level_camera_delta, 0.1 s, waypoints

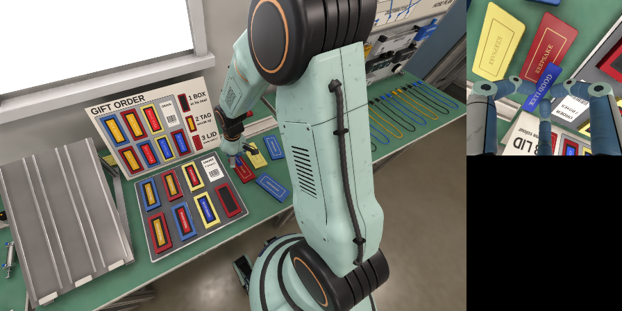R 4 635 416, 5 100 3, -89 6 -45, 21, tips 0 -22 133, 14 10 131, -14 10 131. Base. Head -28 56. Camera 1516, 0 83 56, 100 0 0

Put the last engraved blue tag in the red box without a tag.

R483502405497501505486t500503498i500497499m501497499 B500500500 E501500
